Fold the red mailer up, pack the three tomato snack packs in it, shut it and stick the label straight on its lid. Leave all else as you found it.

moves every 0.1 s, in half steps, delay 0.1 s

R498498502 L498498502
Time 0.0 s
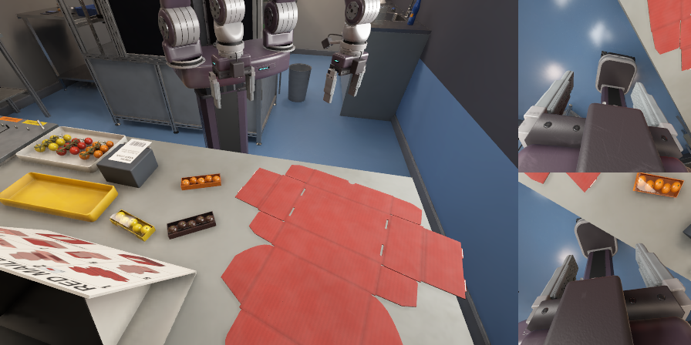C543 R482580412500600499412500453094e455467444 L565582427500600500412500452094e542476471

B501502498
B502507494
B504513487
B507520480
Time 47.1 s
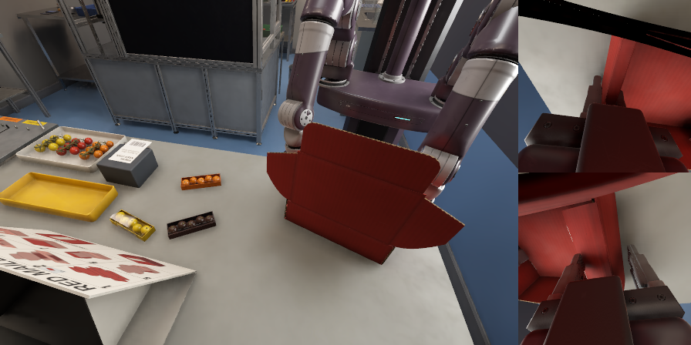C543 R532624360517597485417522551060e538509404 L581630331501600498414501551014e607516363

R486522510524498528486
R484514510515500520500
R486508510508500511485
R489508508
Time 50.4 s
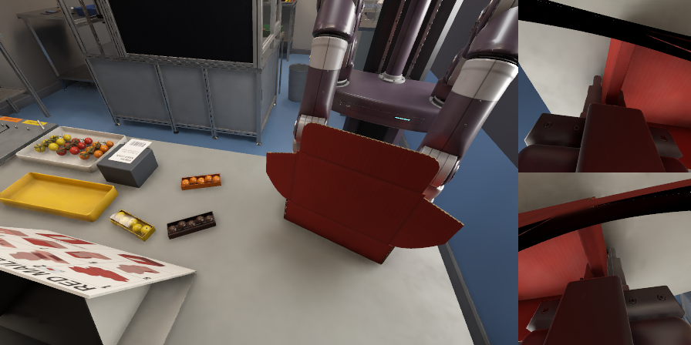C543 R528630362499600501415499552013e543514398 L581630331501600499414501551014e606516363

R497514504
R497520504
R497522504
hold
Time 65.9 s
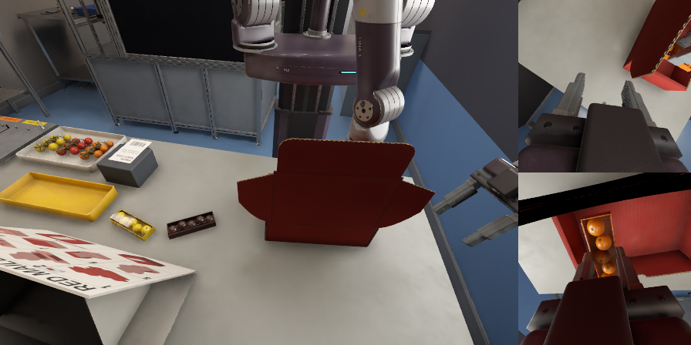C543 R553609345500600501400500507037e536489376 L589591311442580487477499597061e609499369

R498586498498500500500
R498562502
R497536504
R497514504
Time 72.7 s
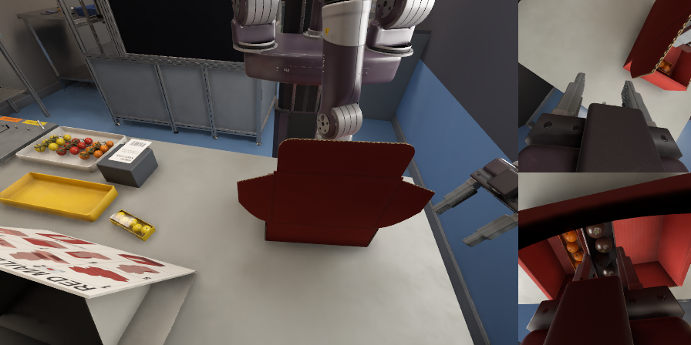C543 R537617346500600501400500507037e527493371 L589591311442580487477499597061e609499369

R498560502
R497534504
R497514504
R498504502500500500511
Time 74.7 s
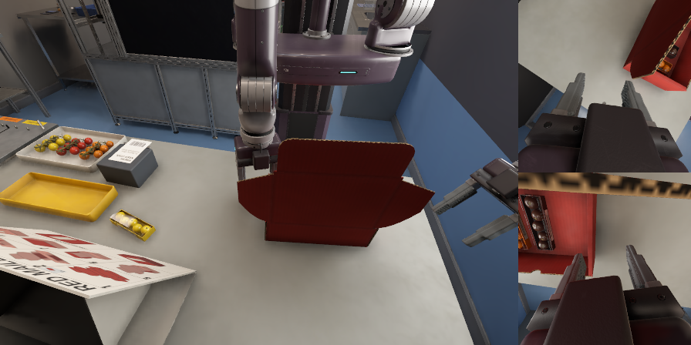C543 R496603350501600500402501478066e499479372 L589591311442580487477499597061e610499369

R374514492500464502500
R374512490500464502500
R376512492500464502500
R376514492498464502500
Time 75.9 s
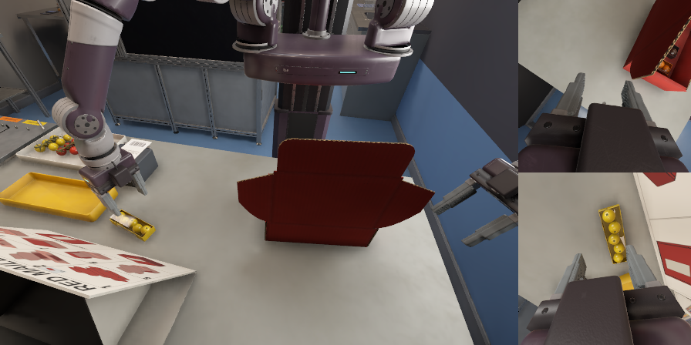C543 R417613344501600500449501414066e449502379 L589591311442580487477499597061e609499369

R464502499
R490498501497496504500
hold
hold
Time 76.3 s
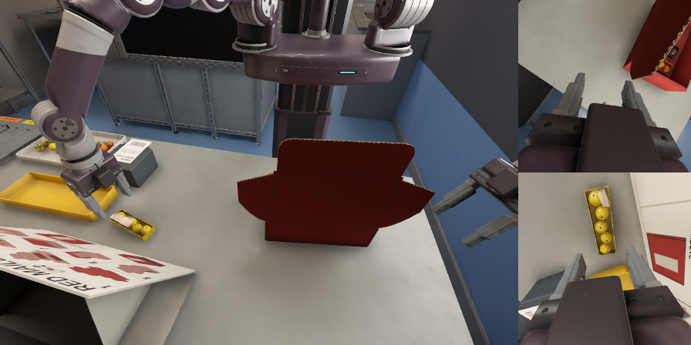C543 R410613343500600500455500411066e445508381 L589591311442580487477499597061e609499369

hold
hold
hold
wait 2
R521520491500502500500
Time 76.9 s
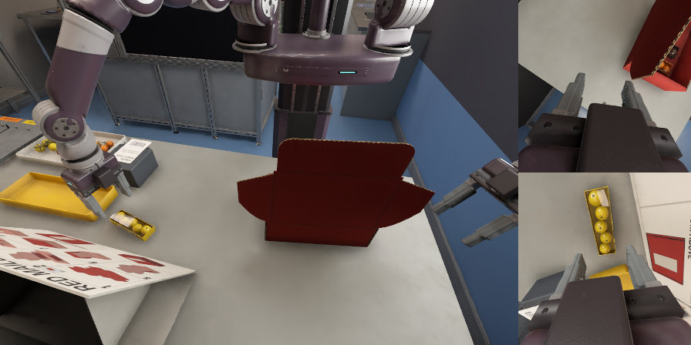C543 R410613343500600500455500411066e445508380 L589591311442580487477499597061e609499369

R539542481
R534558485500502500500
R520562491500502500492
R508554497
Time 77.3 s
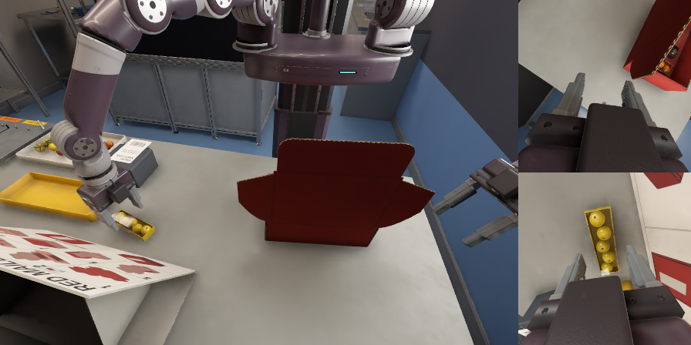C543 R416623340500600501454501411066e447515377 L589591311442580487477499597061e609499369

R502538500498500502485
R500518502
R502504502500500500486
R502498502500500500500
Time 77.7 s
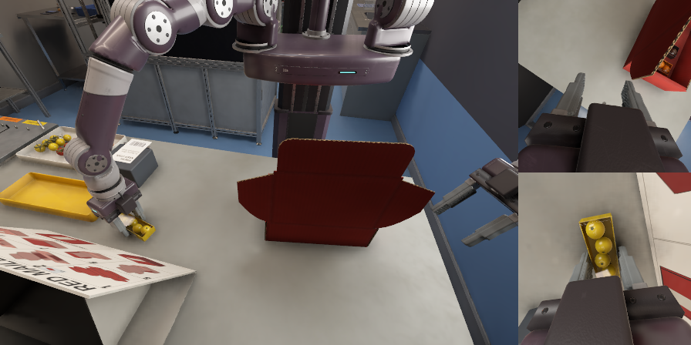C543 R416631339500600500454500411037e448523377 L589591311442580487477499597061e609499369

hold
hold
R502492502
R502472502
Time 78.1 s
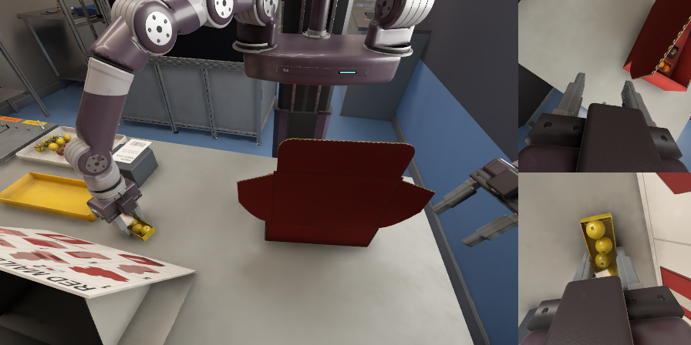C543 R416631339500600500454500411037e448523377 L589591311442580487477499597061e609499369

R510452503
R552448518
R600452534500504500500
R624454540502518500500
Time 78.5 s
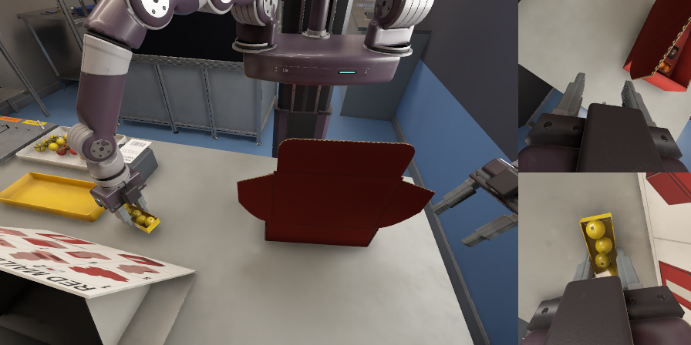C543 R424622341499600499453499412037e449512376 L589591311442580487477499597061e609499369

R626458536502536498500
R627462530503546496500
R628464524503550496500
R630466521502550498500
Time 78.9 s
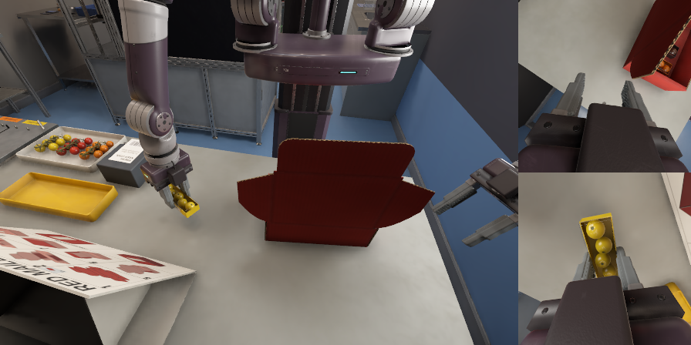C543 R452613348499600500431499428037e463494374 L589591311442580487477499597061e610499369

R631468519500550498500
R631468517500552498500
R631468517500552498500
R629468516500550498500
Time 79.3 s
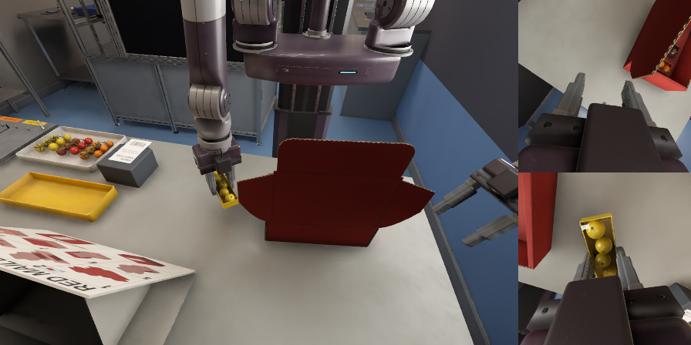C543 R480606351499600499409499459037e483484373 L589591311442580487477499597061e609499369

R629470514500550498500
R629484502502552498500
R625498487500548498500
R602510480500532498500
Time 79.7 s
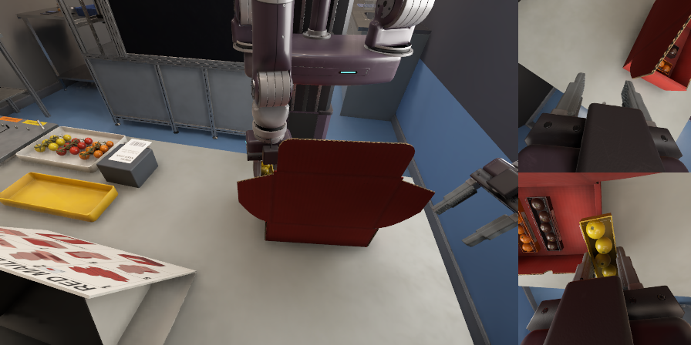C543 R508602352498600500400498496037e504478375 L589591311442580487477499597061e609499369

R572516478501516496500
R536512487
R511504495498502498500
R500498500
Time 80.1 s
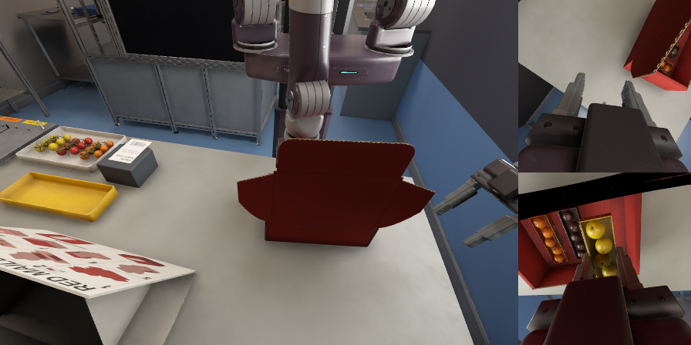C543 R521605348500600501400500507037e515482374 L589591311442580487477499597061e609499369

hold
hold
hold
hold
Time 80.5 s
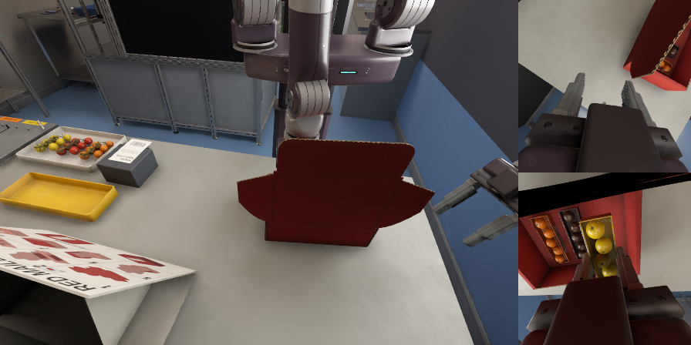C543 R521605348500600500400500507037e515482374 L589591311442580487477499597061e609499369

hold
R498498502
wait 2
R496546497
R495592493
R495602495
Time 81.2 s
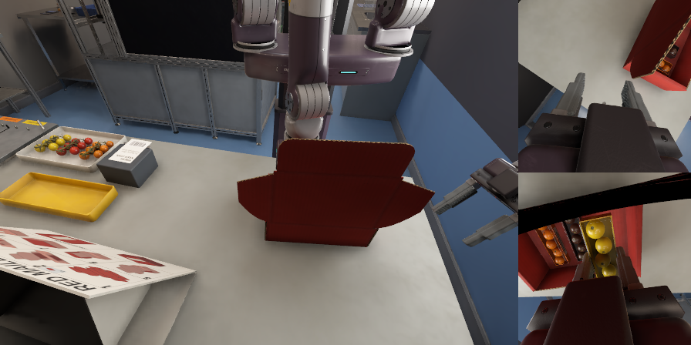C543 R521608347500600500400500507037e515486372 L589591311442580487477499597061e609499369

R496588499
R497560504
R499532506
R499514506
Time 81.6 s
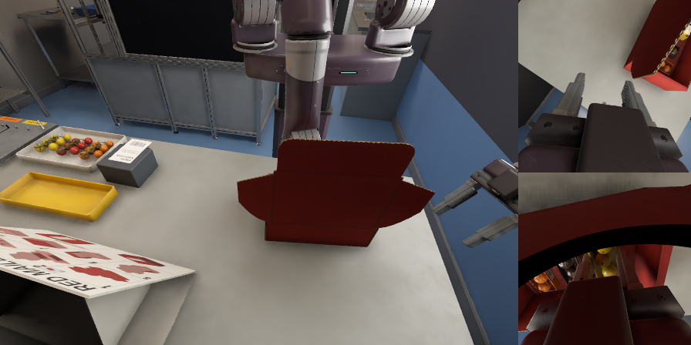C543 R521627346500600501400500507037e516503366 L589591311442580487477499597061e609499369

R498504502500500500511
R498500502500500500500
hold
hold
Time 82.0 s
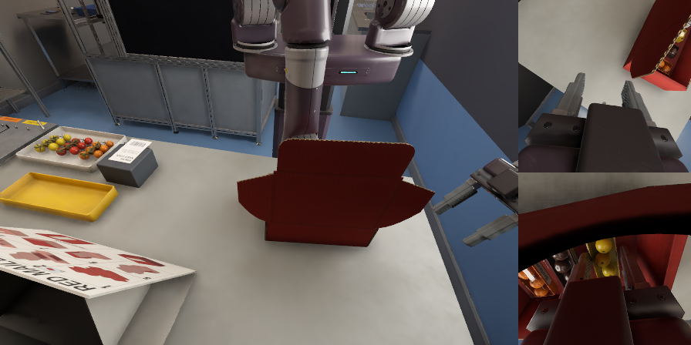C543 R521630347500600500400500507048e517505366 L589591311442580487477499597061e609499369

R498490502
R498452502
R500412502
R500394502
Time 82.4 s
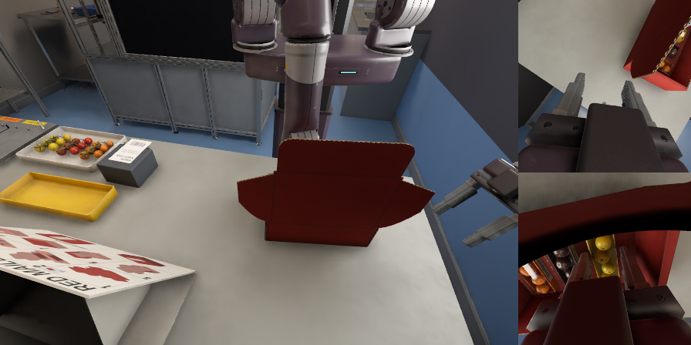C543 R521625346500600500400500507048e516501367 L589591311442580487477499597061e609499369

R497396504500496500492
R486414500497476495500
R475432494491456491500
R469440494488448488500
